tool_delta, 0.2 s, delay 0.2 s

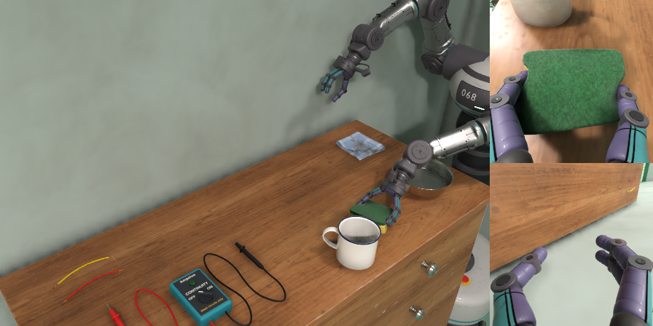R 218 575 1180, -55 71 -44, -56 -71 -43, 42, tips 0 -27 96, 8 26 97, -8 26 97. L 303 755 919, -61 60 -52, -67 -4 74, 72, tips 0 45 98, 8 -38 97, -8 -39 97. Camera 1559, 0 56 83, 100 0 0

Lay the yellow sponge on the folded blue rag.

R500500500500500500501t500500500i500500500m500500500 L519509475496500503481t500490501i500508500m500509501
